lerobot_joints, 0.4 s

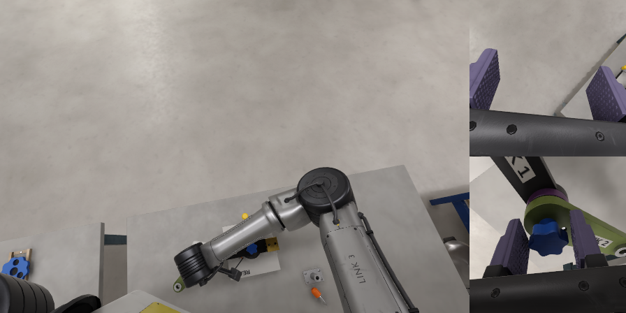R joints 63 -12 -128 113 -128 75 -143, 134 89 175, 0 0 -100, -98 -21 0, 45. L joints 71 118 -25 126 -58 69 -7, 282 450 787, 76 -19 -62, -40 -89 -21, 94. Torso joints 625. Base. Head 20 69. Camera 212 19 898, 34 12 -93, 34 -94 0
{"right_j1.pos": 63.0, "right_j2.pos": -12.3, "right_j3.pos": -128.0, "right_j4.pos": 113.0, "right_j5.pos": -128.0, "right_j6.pos": 74.8, "right_j7.pos": -142.7, "right_grip.pos": 48, "left_j1.pos": 70.7, "left_j2.pos": 118.3, "left_j3.pos": -25.3, "left_j4.pos": 125.6, "left_j5.pos": -58.3, "left_j6.pos": 69.2, "left_j7.pos": -6.6, "left_grip.pos": 100, "t1.pos": 625.1, "forward.pos": 0.0, "left.pos": 0.0, "turn_left.pos": 0.0, "pan.pos": 20.1, "tilt.pos": 68.8}

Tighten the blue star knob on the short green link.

{"right_j1.pos": 63.0, "right_j2.pos": -12.3, "right_j3.pos": -128.0, "right_j4.pos": 113.0, "right_j5.pos": -128.0, "right_j6.pos": 74.8, "right_j7.pos": -142.6, "right_grip.pos": 27, "left_j1.pos": 70.7, "left_j2.pos": 118.3, "left_j3.pos": -25.3, "left_j4.pos": 125.6, "left_j5.pos": -58.3, "left_j6.pos": 69.2, "left_j7.pos": -6.6, "left_grip.pos": 100, "t1.pos": 625.1, "forward.pos": 0.1, "left.pos": 0.0, "turn_left.pos": 0.0, "pan.pos": 20.2, "tilt.pos": 68.8}
